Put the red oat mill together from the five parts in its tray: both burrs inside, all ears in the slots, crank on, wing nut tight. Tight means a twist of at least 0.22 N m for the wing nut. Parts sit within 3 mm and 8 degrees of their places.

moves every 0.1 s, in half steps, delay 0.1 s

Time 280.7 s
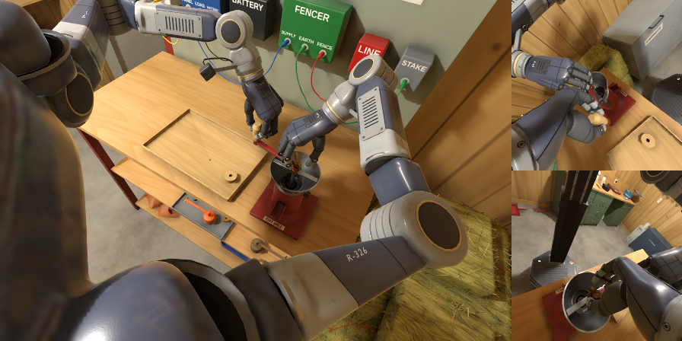C553 R533623344501599490400500491031t515523625i521569626m504569625r487569622l473573609e554579280 L507621367493599508428489569014t515470624i524441625m506439625r490457556l478459551e421567406

Ri500498500m500499500 Lt502478493i497511496m500508497
R497500497t501508498i500495499m500496499 Lt502477492
Rt500502500i500498500m500499500
Rt500507498i500496499m500498499 Li498512495m500509496
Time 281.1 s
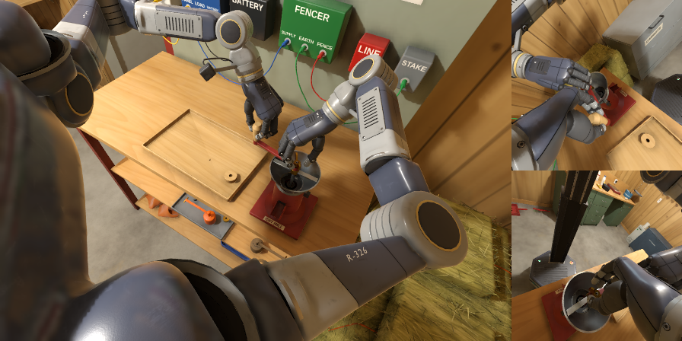C553 R533624344501599490400500491022t515528624i521566625m504565625r487566622l473568609e554579280 L507621367493599508428489569014t515470624i523441625m506439625r490457556l478459551e421567406

Rt499500501i500498501m500498501r500496500l500497500
Rt500502500i500496500m500496500r500495500l500495500
Rt500501501i500496500m500496500r500495500l500495500
Rt500503500i500494500m500495500r500494500l500495500 Lt502476491
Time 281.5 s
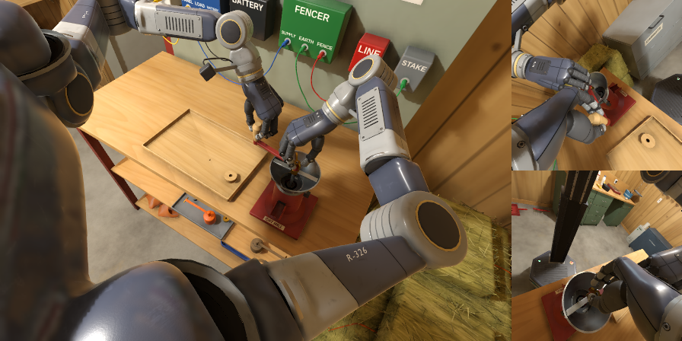C553 R533624344501599490400500491014t515532624i521561625m504561625r487562622l472564609e554580281 L507621367493599508428489569014t515470624i523441625m506439625r490457556l478459551e421567406

Rt500503500i500495500m500496500r500495500l500495500 Lt502475491
Rt500504500i500495500m500495500r500494500l500495500 Li498512495
Ri500494500m500495500r500494500l500495500 Li498513495m500510496
Rt500504500i500495500m500494500r500494500l500495500 Lt502474490
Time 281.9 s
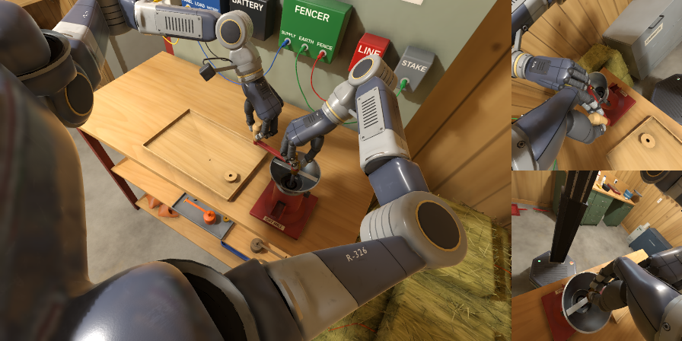C553 R533624344501599490400500491005t515536624i521555626m504557626r487556622l472558609e554580280 L507621367493599508428489569014t515470624i524441625m506439625r490457556l478459551e421567406

Rt499500500m500494499l500495500
Rt501511496i499494497m500496497r500496499l500494500
Rt503524490i499488494m501494496r501496498 Li497514495m500511495
Rt505535482i499483491m501491495r501495498
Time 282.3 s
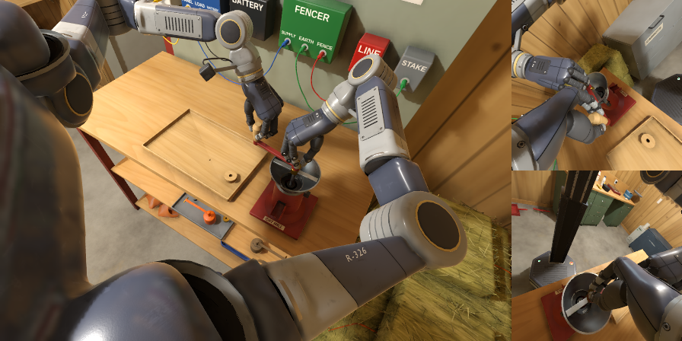C553 R533623344501599490400500490002t515536624i521551626m504555626r487552622l472552609e554579281 L507621367493599508428489568014t515469624i524441625m506439625r490457556l478459551e421567406

Rt504533483m501490495
Rt504532484i499481492m501489495r501495498
Ri500480491
hold
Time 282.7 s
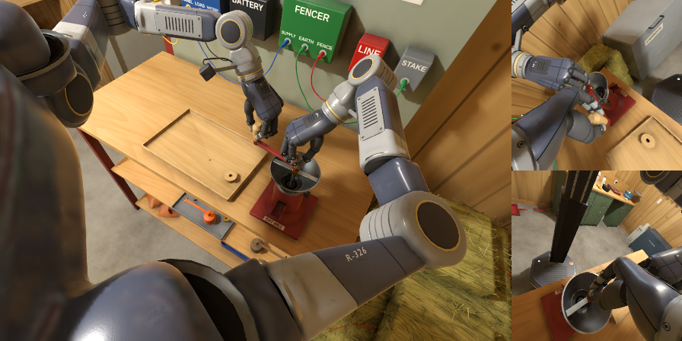C553 R533623344501599490400500490000t516539623i519553626m504556626r488551622l472550609e554580281 L507621367493599508428489568014t515469624i524441625m506439625r490457556l478459551e421567406

hold
R502500496500516500500
R499500496500528500500
R499500496499532498500
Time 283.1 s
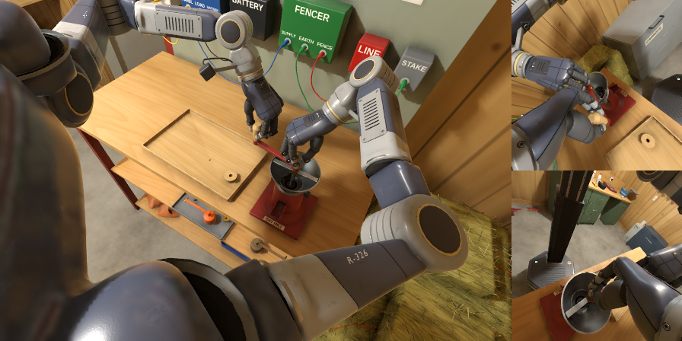C553 R532623344500599490400499498000t517539624i522552626m505555626r488551622l472550609e554580280 L507621367493599508428489568014t515469624i524441625m506438625r490457556l478459551e421567406

R499500496500534497500
R499500496502534499500
R499500496500534500500e511506468
R497500497499534498500
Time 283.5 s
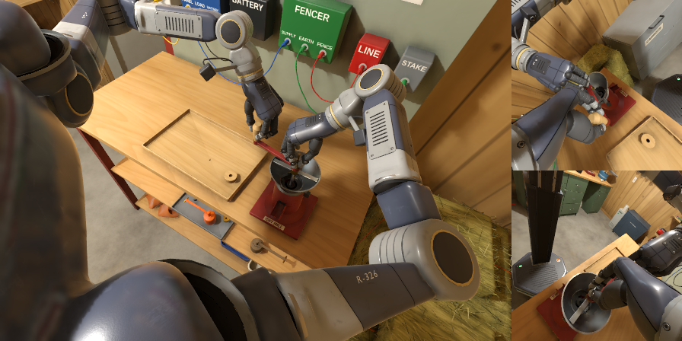C553 R532623344498599490402500518000t517539624i522552626m505555626r488551622l472550609e556583273 L508621367493599508428489568014t515469624i524441625m506439625r490457556l478459551e421567406

R497500497499534498500
R499500498500534500500
R499500498500534500500
R497500497502534499500e507502471
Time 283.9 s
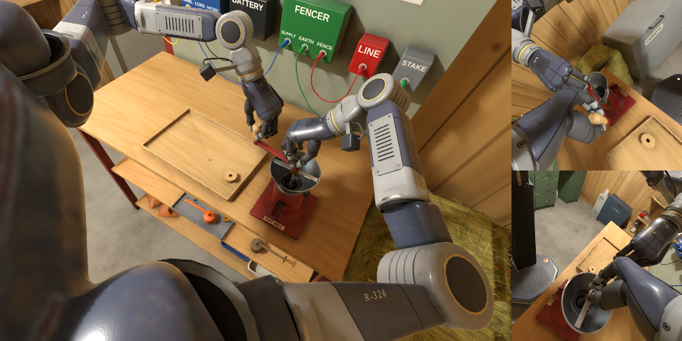C553 R531623345495599490409500542000t517539624i522552626m505555626r488551622l472550609e558585266 L508621367493599508428489568014t515469624i524441625m506439625r490457556l478459551e421567406

R497500497502534499500t502531484
R497500497499534498500
R499500498499532498500
R497500500500532500500
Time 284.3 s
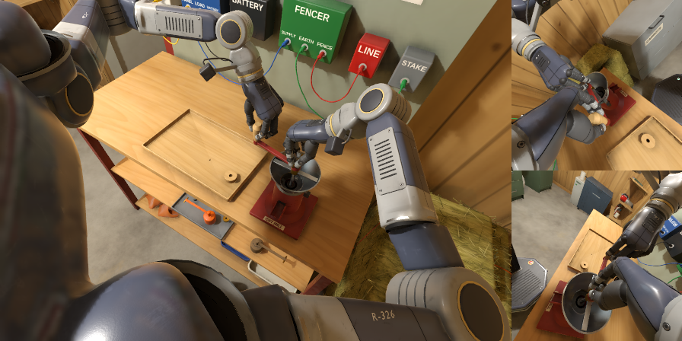C553 R531623345493599492422500563000t516538624i522551626m505556626r488551622l472550609e559586259 L508621367493599508428489568014t515469624i524441625m506439625r490457556l478459551e421567406

R498500501500532500500i497483492r501493496
R499500498500524500500
R499500498500516500500e502494490
R499500498500514500500
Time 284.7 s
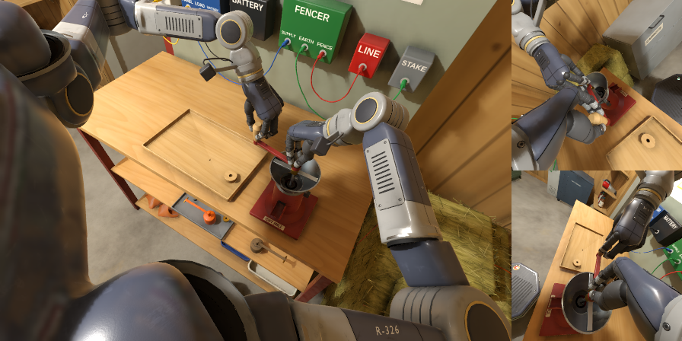C553 R530623346492599494437500578000t515538624i522550625m505556626r487553622l472550609e559587255 L508621367493599508428489568014t515469624i524441625m506439625r490457556l478459551e421567406

R499500498499512498500
R499500498499512498500
R499500498500512500500
R499500498500512500500
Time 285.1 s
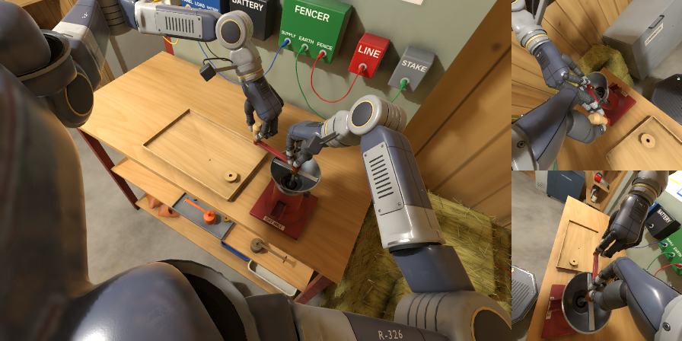C553 R530623346491599494445500584000t515538624i522550625m505556626r487553622l472550609e560586253 L508621367493599508428489568014t515469624i524441625m506439625r490457556l478459551e421567406

R499500498500512500500
R499500498500512500500
R499500498499512498500
R499500498499512498500t505532484i498485492
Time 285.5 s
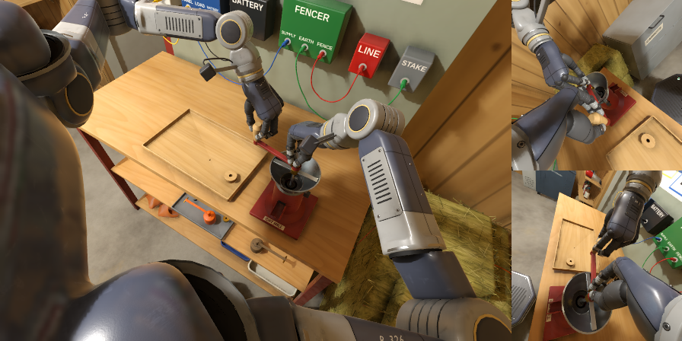C553 R530623346491599495451499587000t515538624i522550625m505556626r487553622l472550609e560586251 L508621367493599508428489568014t515469624i524441625m506439625r490457556l478459551e421567406

R499500498500512500500
R499500498500512500500
R499500498500512500500
R499500498500512500500
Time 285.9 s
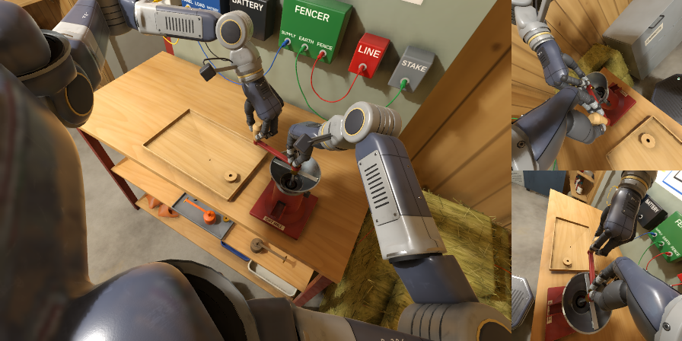C553 R530623346490599496459499591000t515537624i520550625m505556626r487553622l472550609e560586250 L508621367493599508428489568014t515469624i524442625m506439625r490457556l478459551e421567406

R499500498500512500500
R499500498499512498500e503490497
R499500498499514498500
R500500500500514500500
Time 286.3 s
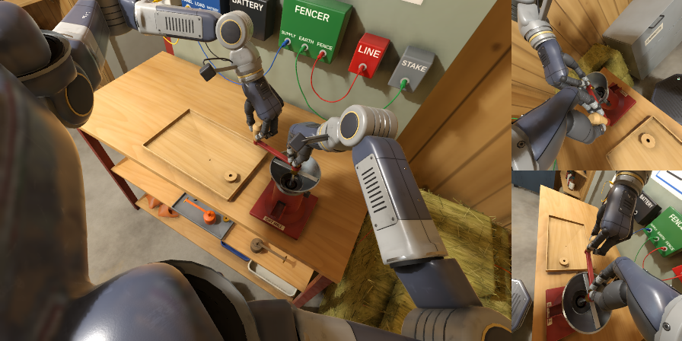C553 R530623346490600497465499594000t514537624i520550625m505556626r487554622l472550609e560585249 L508621367493599508428489568014t515469624i524442625m506439625r490457556l478459551e421567406

R500500500500512500500
R499500498498512501500t507533484i499486494
R500500500498514501500
R500500500500514500500
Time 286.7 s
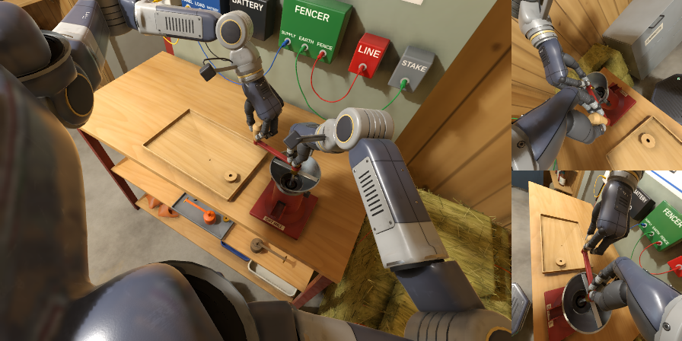C553 R530623347490599498474499597000t514537624i524549625m505556626r487554622l472550609e560585248 L508621367493599508428489568014t515469624i524442625m506439625r490457556l478459551e421567406

R499500498499512498500i495489494r502490495
R499500498499512498500
R500502500500512500500
R500502500500512500500e502492499
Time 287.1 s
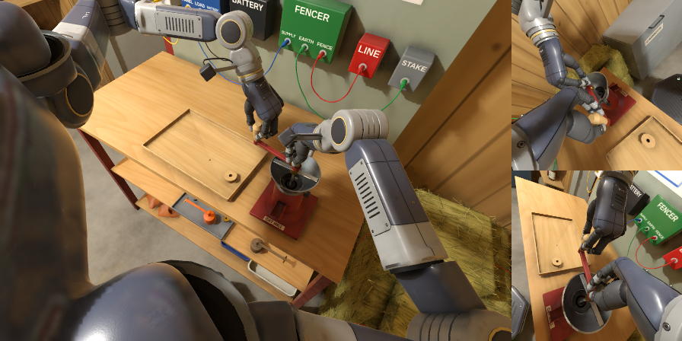C553 R530623347490599498482500598000t514536624i526547624m505556626r488555623l472550609e561584248 L508621367493599508428489568014t515469624i524442625m506439625r490457556l478459551e421567406

R500500497500514500500t509534483r501490495
R502500499500514500500
R500502500500512500500
R500502500499512498500
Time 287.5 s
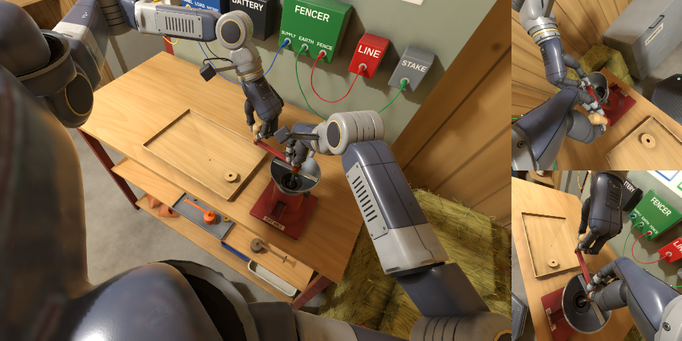C553 R530623347489599500490499600000t514536624i526547624m505556626r487555622l472550609e561583247 L508621367493599508428489568014t515469624i524442625m506439625r490457556l478459551e421567406

R500500500499514498500
R500500500500514500500t510535482i494489494
R500500500500512500500
R500500497500512500500t511535482i496489495m500488494
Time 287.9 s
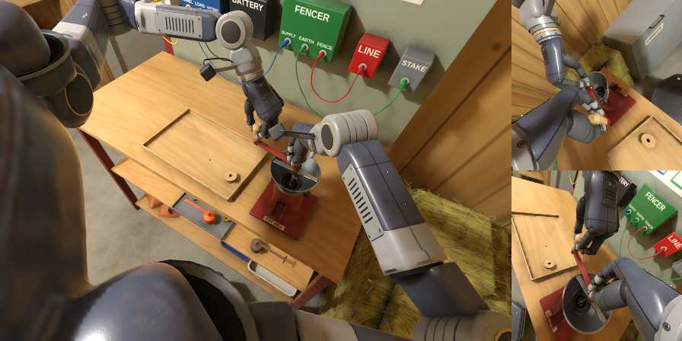C553 R530623347489599500498499600001t514536624i520548624m505556626r487556622l472550609e561582247 L508621367493599508428489568014t515469624i524442625m506439625r490457556l478459551e421567406

R502500499499514498500i502492497
R502500499499514498500
R497498497500498500500 L499498498500500500500
hold
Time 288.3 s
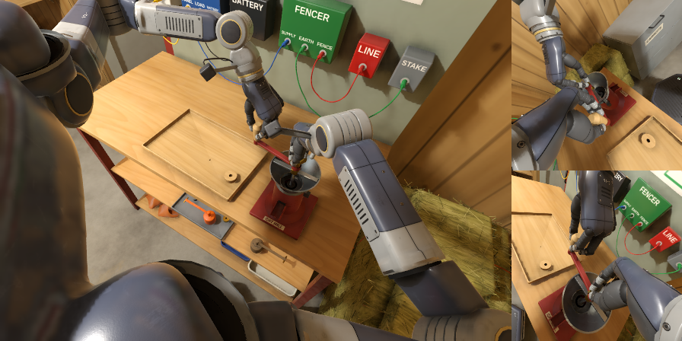C553 R530623347490599501505500600001t515536624i520548624m505556626r487556623l472550609e561582247 L508621367493599508428489568014t515469624i524442625m506439625r490457556l478459551e421567406

Ri499490495m499488493
hold
hold
Rt507525490i501493497m501492496r501493497 Lt502481494i498509496m500508497
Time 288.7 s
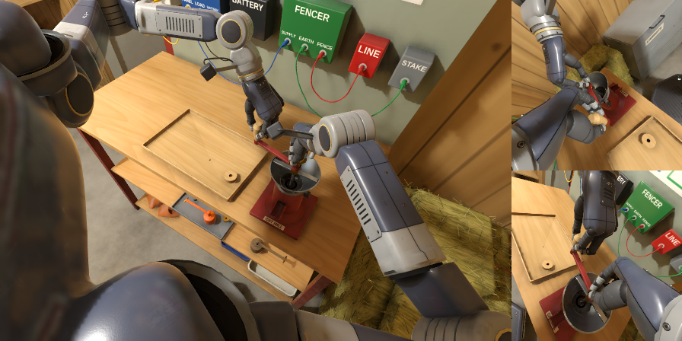C553 R530623347489599501501500600001t515536624i519549624m504556626r487555622l472550609e561582247 L508621367493599508428489568014t515469624i524442625m506439625r490457556l478459551e421567406

Rt502508498i501498499m501498499r500498499 Lt500494499i499503499m500502499
Rt500499500i500501500m501501500r500501500l500501500 Lt500501500i500499500m500499500
Rt500498500i500502500m500503500r500503500l500503500 Lt500502500i500498500m500498500
Rt500497499i499503500m500504500r500503500l500504500 Lt500503500i500497500m500497500
Rt501496499i500505500m500505500r500504500l500505500 Lt500503500i500495500m500496500
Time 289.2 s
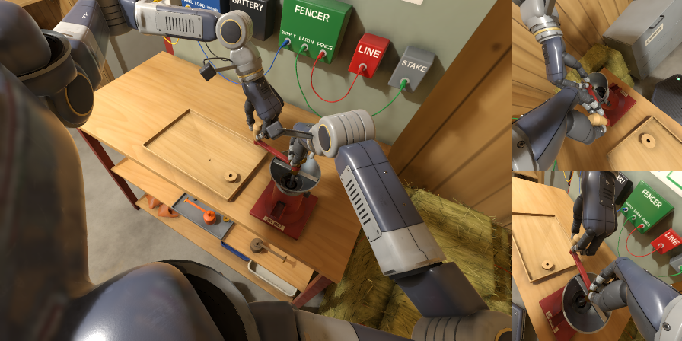C553 R530623347489599501502500600005t514534625i520551625m504557626r487557622l472551609e561582247 L508621367493599508428489568018t515472625i524440625m506437625r490457556l478459551e421567406

Rt500489500i500515500m500511500r501508499l500517500 Lt500512499i500486500m500488500r500501502l501502503
Rt500483501i501523501m500516500r500517499l500523500 Lt501515499i500481500m500483500r500502506l500502505
R499500498t500487501l500517500 L499500498t501512500m500487500r500502504l500501504
Rm500508499r500511500l501512500 Lt500506500i500492500r500502506l500500502
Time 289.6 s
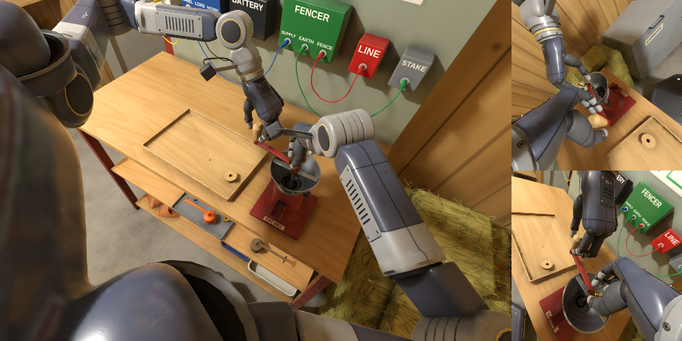C553 R530623347490599500502500600021t515527624i520561625m504566626r488563622l472563610e561582247 L508621367493599508428489568035t515480624i524430625m506428625r490457557l479460552e421567406

Ri501504500 Li500497500r500501505l501500502
Rm500501500
Lr500500502l500500502
Lr500500501l500500502
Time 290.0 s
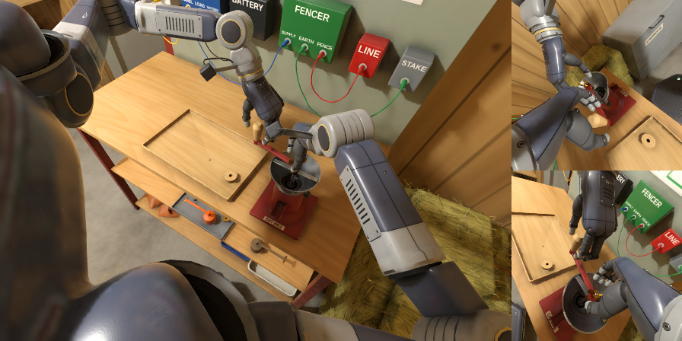C553 R530623347490599500502500600045t515517625i521577625m504577625r488577622l473579610e561582247 L508621367493599508428489568055t515489624i524418625m506419625r490460565l479461557e421567406

R499494498 Lr500500501
R500478497 Ll500500502
R500460497 L499494498
R499442493 L497480497
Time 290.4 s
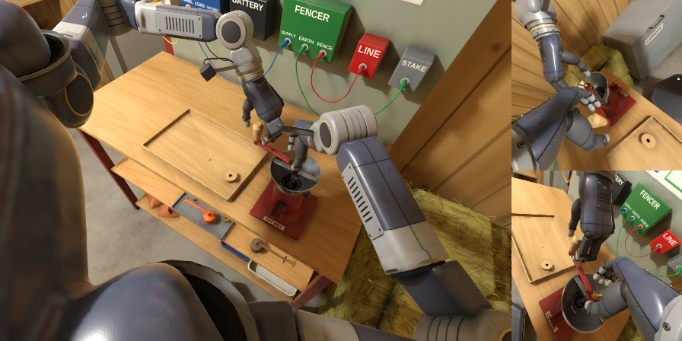C553 R530621347490599500502500600045t515517625i521577625m504577625r488577622l473579610e561581247 L508621367493599508428489568055t515489624i524418625m506419625r490460566l479461559e421567406

R498434481e505464493 L497462497
R496444454e504472461 L495446497
R497460426e499486434 L486436498
R497474407e490500418 L457444504
